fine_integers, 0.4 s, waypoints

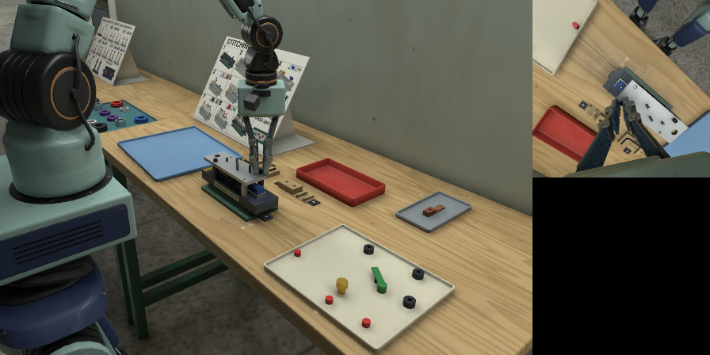R 437 24 105, 0 0 -100, -82 57 0, 8. Base. Camera -107 -693 522, 55 71 -45, 79 -61 1
43738,2429,10485,-14591,27815,33,794,0,0,0

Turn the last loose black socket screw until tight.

43620,2333,10571,-1103,31433,-16,0,-38,-42,3
